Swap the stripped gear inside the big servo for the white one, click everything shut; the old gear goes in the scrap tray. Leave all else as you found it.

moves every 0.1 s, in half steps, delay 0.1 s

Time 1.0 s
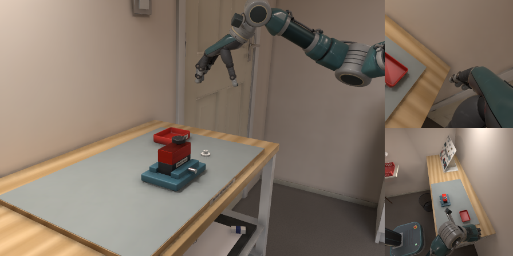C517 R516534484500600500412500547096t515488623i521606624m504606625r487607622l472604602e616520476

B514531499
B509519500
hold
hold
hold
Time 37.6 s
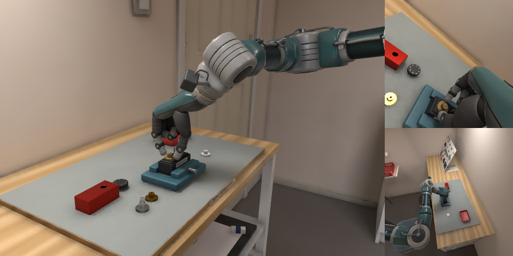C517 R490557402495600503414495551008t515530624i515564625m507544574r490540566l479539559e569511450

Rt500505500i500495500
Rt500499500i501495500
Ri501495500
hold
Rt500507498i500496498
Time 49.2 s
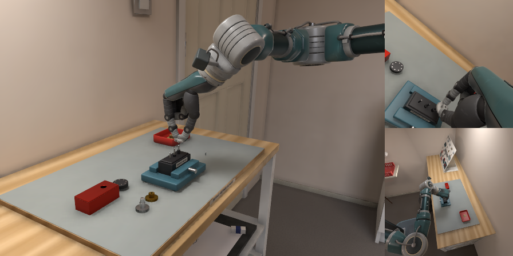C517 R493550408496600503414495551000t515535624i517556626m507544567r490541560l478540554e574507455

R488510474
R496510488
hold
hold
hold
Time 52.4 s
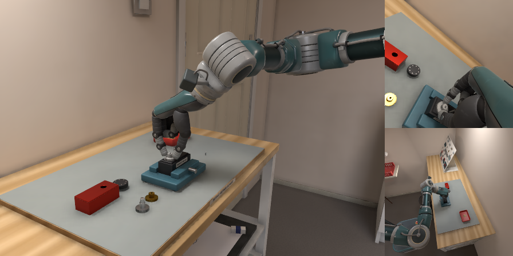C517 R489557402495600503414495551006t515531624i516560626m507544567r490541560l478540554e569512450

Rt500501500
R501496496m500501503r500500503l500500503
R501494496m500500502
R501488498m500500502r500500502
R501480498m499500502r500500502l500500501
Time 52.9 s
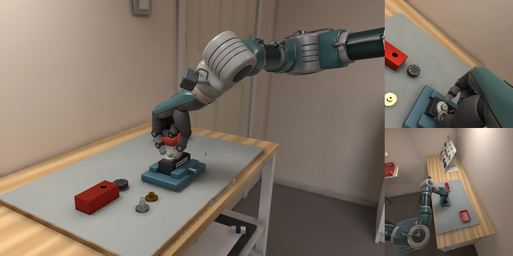C517 R490556402495600503414495551009t515530624i515564626m507545570r490541563l478540557e569511450

R497474486i500499500m499500502
R490474464m500500502l501500501e472482479
R479484437r500499501
R471504417m500500501
R473532417m500499501r500499501l500499501
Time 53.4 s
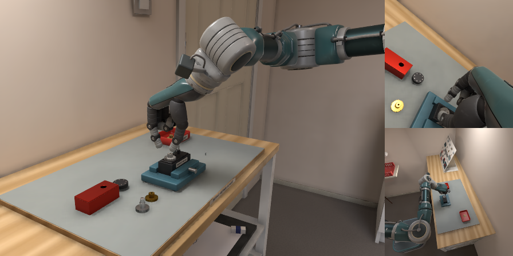C517 R487551395495600503414495551008t515530624i515563626m506544573r490541565l479540558e563508446

R482552440
R489552466e485524471
R497540486e496516488
R500522494
hold
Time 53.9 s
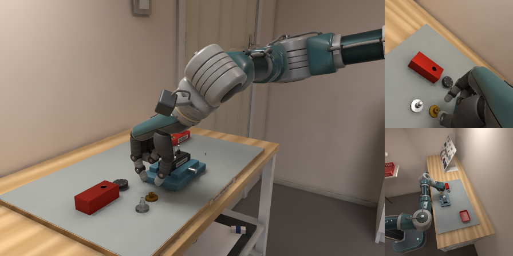C517 R482562382496600503414495551008t515530624i515563626m506543574r490540566l478539559e556514434

hold
hold
R501514498
R501528498
R501528498
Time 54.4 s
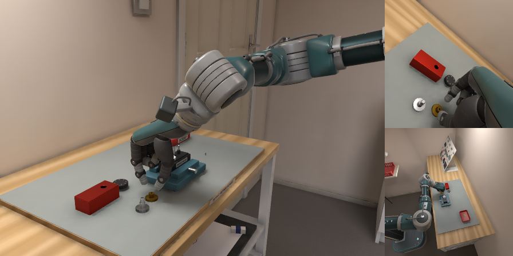C517 R482564381495600503414495551008t515530624i515563626m506543574r490540566l478539559e556515434

R501518498
hold
R501502498
hold
hold
Rt500504501i501494500
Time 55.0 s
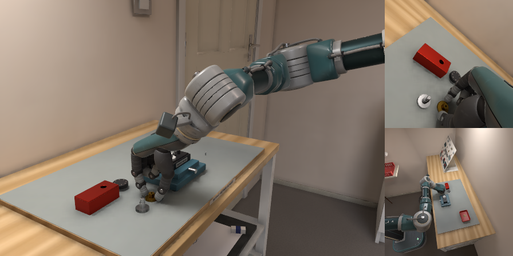C517 R482569381495600503414495551008t515530624i515563626m506543574r490540566l478539559e557518434

hold
Rt500502500i501494500
Rt500504498i500496498
Rt500510497i501491497m500500498r500500498l501500498
Rt500511498i501490497m500500497r500500497
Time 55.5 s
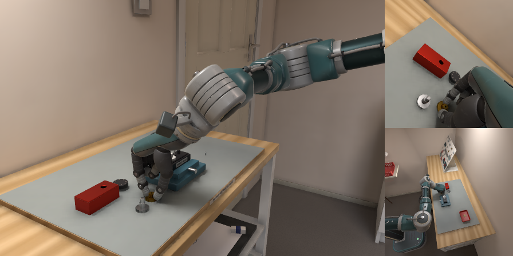C517 R482568381495600503414495551001t515534624i516557625m506543574r490540566l478539559e557518434

Rm500500497r500500497l501500497
Rt501507498m500500497r500500497
Rm500500497r500500497l501500498
Rm500500497r500500497l500500498
hold
Rm500500497r500500497l500500498
hold
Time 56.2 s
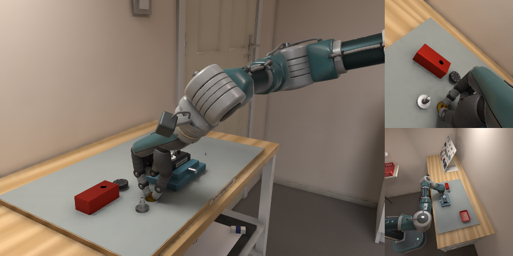C517 R482568381495600503414495551000t515536624i516556626m507544568r490540560l479539554e557518434

Rm500500497r500501498l500501498
R503498499
R503494499
R501486498m500501498r499501499l500501499
R500472500t501505499i501494498m500501499
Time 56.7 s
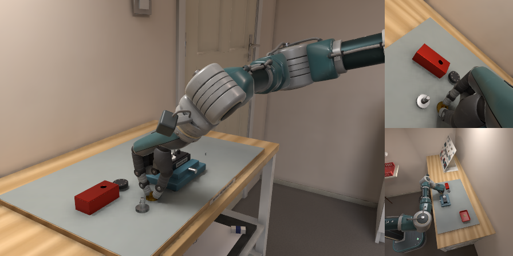C517 R482568382496600503414495551000t515536624i516555625m507544564r490541558l478540552e557518434

R501454503t501503499i501496498m500500501r500502500l500501501e495472507
R508438514t500504499m500500503r500501502l501500502
R515428533i500497499m500499503l501499502
R524438556m500500503r500499502
R531462576
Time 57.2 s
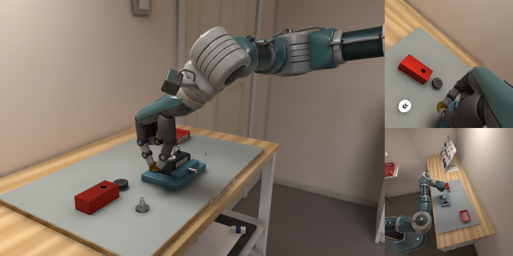C517 R484553387495600503414494551000t515535624i516556625m507544566r490542559l479541553e558511438

R533482578e556486562
R529494566e551488551
R521502546
R512508524501500498500
R505506508
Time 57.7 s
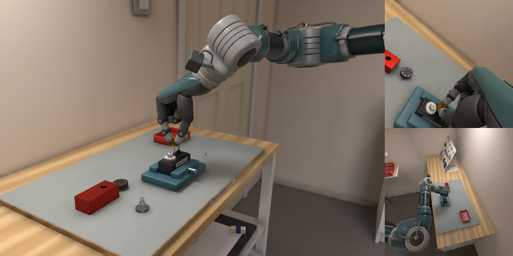C517 R492550405495600503414495551000t515535624i516556625m507544568r490541560l479540554e570507452

hold
R501500498
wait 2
R500500496
R500504494
hold
R501504496
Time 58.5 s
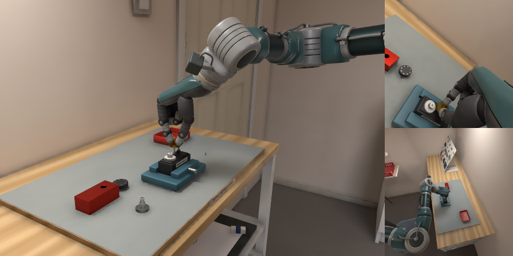C517 R492551405496600503414495551000t515535624i516556625m507544568r490541560l479540554e571508453

R501502498
R500504500
hold
R501502498
R501504496
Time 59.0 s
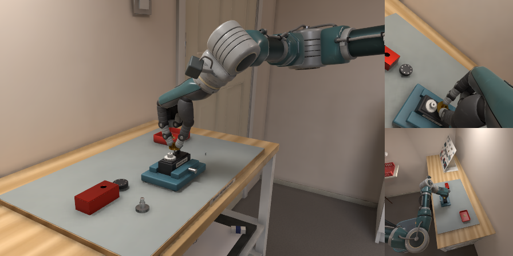C517 R492552405496600503414495551000t515535624i516556625m507544568r490541560l479540554e571509453

R501508496
R501508496
R501508498
R501508498
R501510498
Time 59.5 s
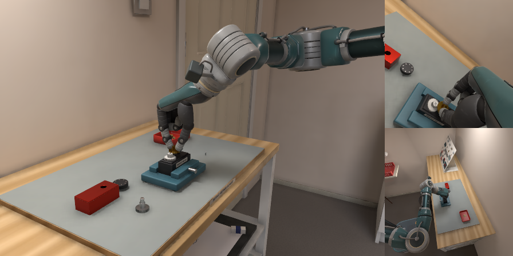C517 R492554405496600503414495551000t515536624i516556626m507544568r490541560l479540554e571510453

hold
R501502496
hold
hold
Rt501501499i501497499l500500501
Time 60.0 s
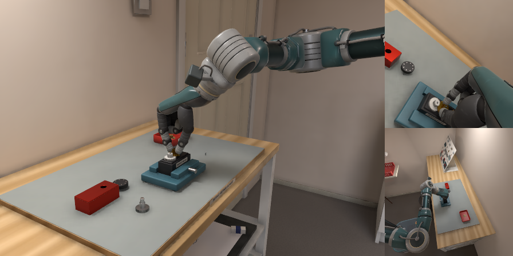C517 R492556405496600503414495551000t515536624i516556626m507544568r490541560l479540554e572511453

Rt500499500i500499500l500500501
Ri500501500l500500499
Rt500498500i500502500l500500499
Rt500498500i500503500
Rt500497500i499503500
Rt500496500i499504500
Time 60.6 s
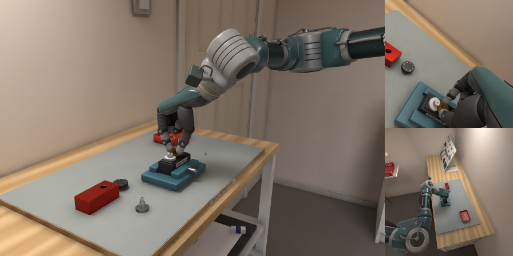C517 R492556405496600503414495551003t515534624i516559626m507544568r490541560l478540553e572511453

Ri499504500m500500501r500500501l501500501
Rt500499500m500500502r500500502l500500503
Rr500501503
R501498498m500500502r500500503l500500503
R501494498m499500502
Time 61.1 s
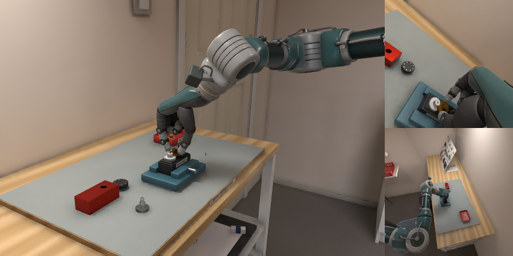C517 R492556405496600503414495551009t515530624i515563626m507544570r490541562l478540556e572511453

R501486498m499500502r500500502l500500502
R501480498m500500502r500500502
R497478484m500500502
R487480461r500499501l501499501
R475486435r500499501e452492458
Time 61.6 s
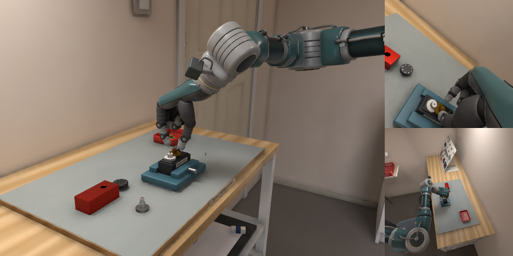C517 R491552404496600503414495551009t515530624i515564626m506544573r490541565l478540559e571509452

R468494415m500499501e442498444
R466504404e437504429
R466516402e441508424
R470526414
R478536434
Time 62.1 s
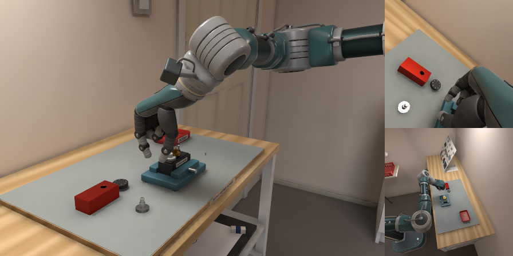C517 R483552382496600503414495551008t515530624i515564626m506543574r490540566l479539559e555509436

R488536457
R495530479
R498520493
R501508498
hold
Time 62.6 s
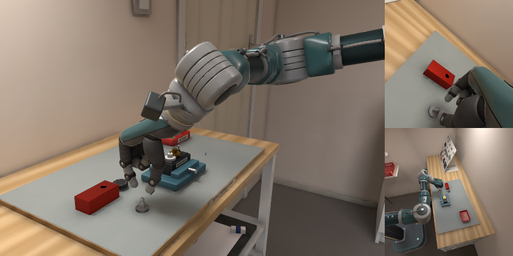C517 R479560372496600503414495551008t515530624i515564626m506543574r490540566l479539559e551514427

hold
R501520498
R501538496
R501538496
R501524498e503508499
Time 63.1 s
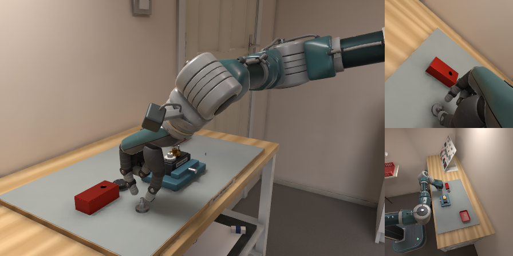C517 R479565372496600503414495551008t515530624i515564626m506543574r490540566l479539559e551516426

R503512499e500500500
hold
hold
hold
Rt500504501i501494500
hold
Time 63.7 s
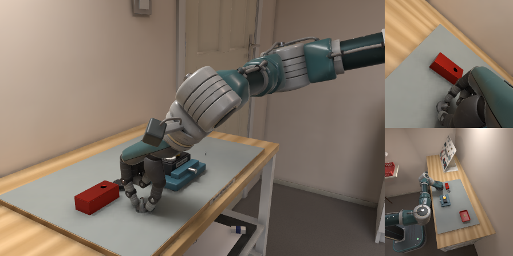C517 R479568372496600503414495551008t515530624i515563626m506543574r490540566l479539559e552517426

Rt500505500i501493500
R501500498t500507500i500494500
Ri500496500
Rt501503499i501496499
Rt501507497i502491497m500500499r500500499l500500499
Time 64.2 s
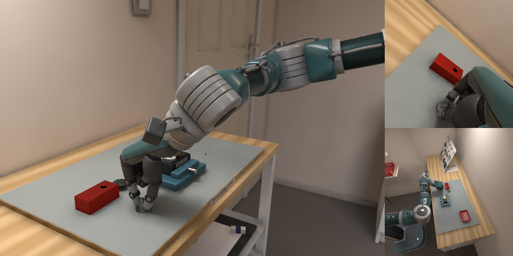C517 R479568372496600503414495551000t515535626i516557627m506543574r490540566l479539559e552517426

Rt501510496i502488496m500500497r500500497l500500497
Rl501500497
Rm500500497r500500497
Rm500500497r500500497l501501498
R501500498m500500497r500500497l500500498
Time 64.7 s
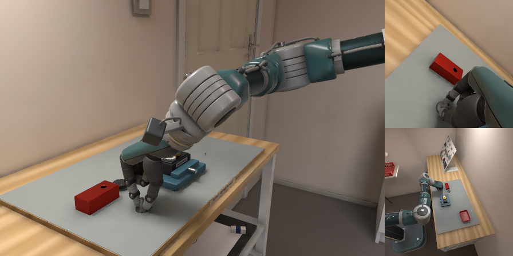C517 R479568372496600503414495551000t515536624i516556626m506543570r490540563l479539556e552517426

R501498498
R501492498m500500497r500500497l500500498
R501486498
R502472501m500500497r500501497l500501498
R505452504
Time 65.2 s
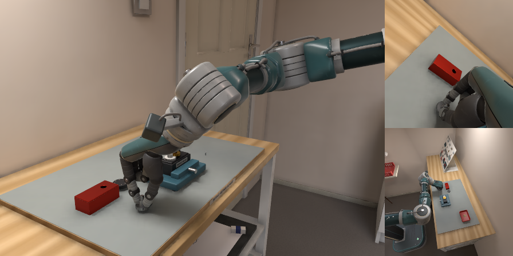C517 R479566372496600503414495551000t515536624i516556626m506544566r491540559l479540553e551517426

R509436521m500501498l500501499
R518430543m500501498r499501499l500501499e516462542
R527438566e531464561
R534458581e547476573
R537476589r500502499l500501499
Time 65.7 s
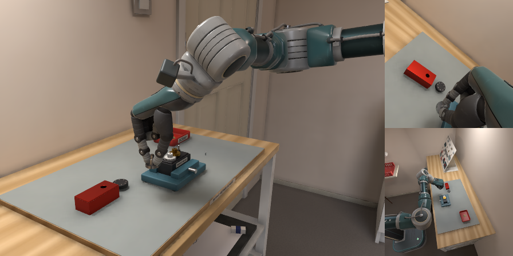C517 R484550383495600503414495551000t515536625i516556626m506545563r490541557l478541551e555509435

R538488593
R535498584
R531502571
R522504549e542496535
R511506528
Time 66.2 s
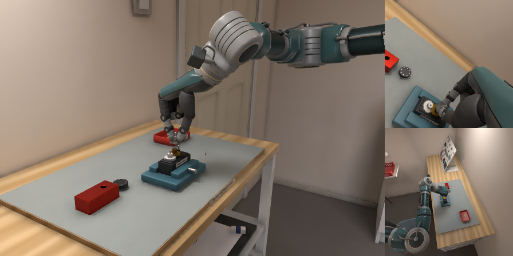C517 R493549406496600502414495551000t515536625i516556626m506545563r490543556l478542551e571508453

R505506510
hold
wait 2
R501500498
R501506498
R501508498
